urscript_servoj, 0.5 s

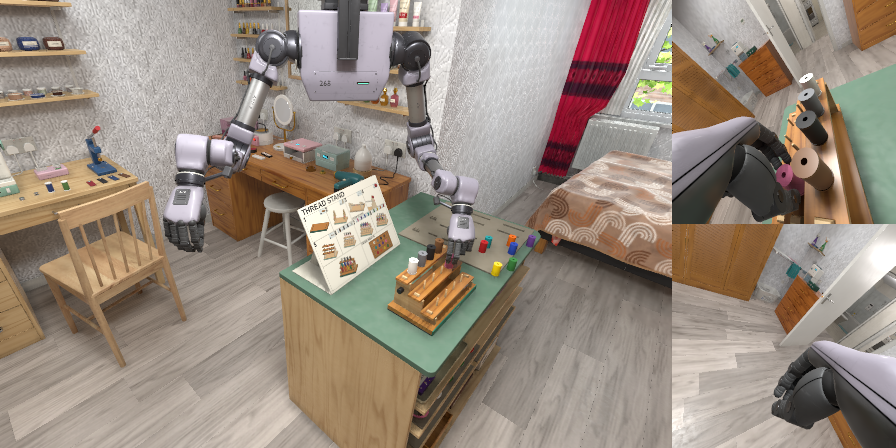R joints 11 25 104 18 -78 14, 530 -410 1058, 0 0 -100, 99 -14 0, 3, tips 15 37 125, 21 56 125, 5 55 125, -12 57 122, -30 57 109. L joints -16 16 105 28 -52 -21, 383 314 873, 2 0 -100, -94 35 -1, 33, tips 15 -23 124, 23 -71 125, 5 -71 125, -11 -40 65, -27 -38 59. Torso joints 783. Base. Camera 1251 -177 1510, -86 11 -49, 12 99 2
servoj([0.1879, 0.4369, 1.8204, 0.3195, -1.3586, 0.2370]) # right
rq_move(246) # right
set_thumb([0.015, 0.037, 0.125]) # right
set_index([0.021, 0.056, 0.125]) # right
set_middle([0.005, 0.055, 0.125]) # right
set_ring([-0.012, 0.057, 0.122]) # right
set_little([-0.030, 0.057, 0.109]) # right
servoj([-0.2844, 0.2774, 1.8319, 0.4829, -0.9082, -0.3669]) # left
rq_move(166) # left
set_thumb([0.015, -0.023, 0.124]) # left
set_index([0.023, -0.071, 0.125]) # left
set_middle([0.005, -0.071, 0.125]) # left
set_ring([-0.011, -0.040, 0.065]) # left
set_little([-0.027, -0.038, 0.059]) # left
set_torso([0.783])
set_base([0.000, 0.000, 0.0000])

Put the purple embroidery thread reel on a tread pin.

rq_move(244) # right
set_thumb([0.014, 0.038, 0.124]) # right
set_middle([0.005, 0.056, 0.125]) # right
servoj([-0.3193, 0.3394, 1.9296, 0.4281, -0.9448, -0.1716]) # left
set_ring([-0.011, -0.040, 0.066]) # left
set_base([0.000, 0.000, 0.0001])
